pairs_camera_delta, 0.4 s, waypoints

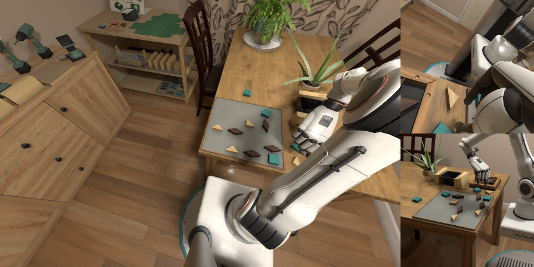R 483 57 648, 1 52 85, -56 71 -42, 23, tips 21 35 176, 21 98 178, 9 61 104, -14 57 92, -30 55 84. Base. Camera 669, 0 -52 -85

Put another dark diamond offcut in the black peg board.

position x=-147 y=+0 z=+0 rotation rx=-0.5 ry=-13.8 rz=-21.4 grip=-1 thumb thumb_x=+0 thumb_y=+0 thumb_z=+0 index index_x=+0 index_y=+0 index_z=+0 middle middle_x=+0 middle_y=+1 middle_z=+1 ring ring_x=+0 ring_y=+0 ring_z=+1 little little_x=+1 little_y=+1 little_z=+0
